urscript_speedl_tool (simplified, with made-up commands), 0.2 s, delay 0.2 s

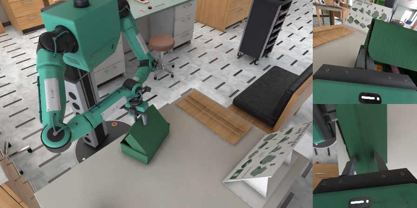R -77 843 753, 13 99 -7, 86 -14 -49, 47. L -20 909 855, 90 11 -43, -42 -7 -90, 2. Base. Camera 1014, 0 69 72, 100 -1 0

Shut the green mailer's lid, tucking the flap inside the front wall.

right: speedl(in_tool([0.004, -0.008, -0.042, 0.73, -0.01, 0.02]), a=5)
right: rq_move(98)
left: speedl(in_tool([0.000, 0.000, -0.005, -0.01, 0.00, 0.01]), a=5)
left: rq_move(209)
set_base([0.000, 0.000, 0.00])
